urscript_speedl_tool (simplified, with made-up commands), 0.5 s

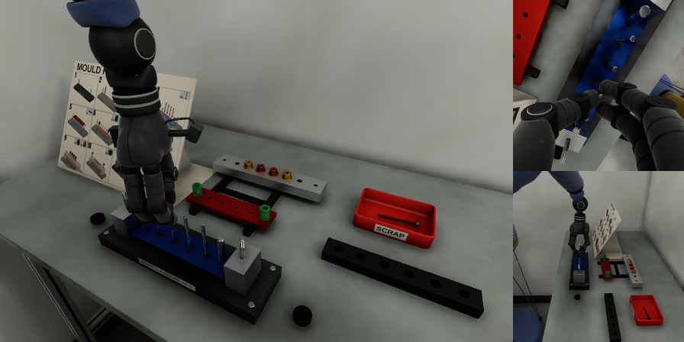R -161 324 381, 3 100 -5, -6 -5 -100, 0, tips 0 -9 177, 15 10 178, -15 7 177. Base. Camera 435, 0 54 84, 100 1 0

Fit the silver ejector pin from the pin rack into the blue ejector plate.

speedl(in_tool([0.002, 0.000, -0.034, 0.01, -0.02, -0.02]), a=5)
rq_move(254)
set_thumb([0.000, -0.004, 0.001])
set_index([0.000, 0.006, 0.002])
set_middle([0.000, 0.005, 0.000])
set_base([0.000, 0.000, 0.000])
